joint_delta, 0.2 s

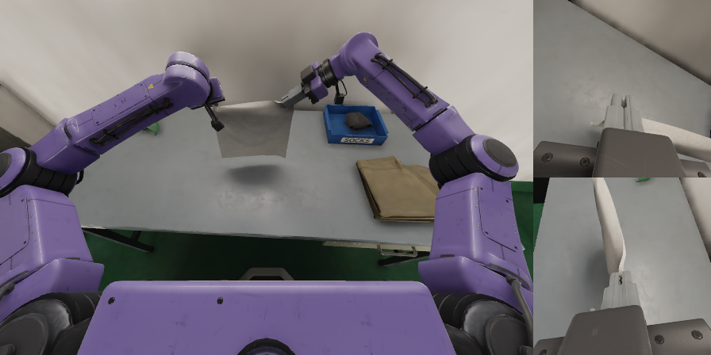R joints 92 35 101 71 -34 -81 -38, 628 -64 1109, 10 74 -66, 99 0 15, 3. L joints 91 45 104 107 -95 -102 108, 620 169 1114, 71 6 -70, 23 -96 15, 4. Torso joints 750. Base. Head 0 57. Camera 120 0 1453, 54 0 -84, 0 -100 0

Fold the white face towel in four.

R478536493566482534506499 L501502474526526459568496 T499 B500500500
